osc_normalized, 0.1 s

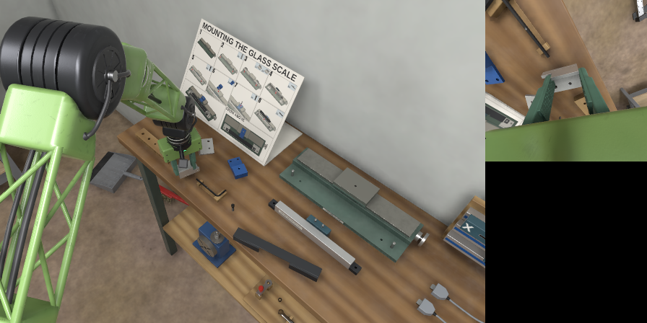R 890 271 912, 0 0 -100, -85 53 0, 43. Base. Camera 363 -242 1851, 54 32 -78, 51 -86 0

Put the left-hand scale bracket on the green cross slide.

[-0.001, 0.000, 0.076, 0.000, 0.000, 0.000, 0.36, 0.000, 0.000, 0.000]
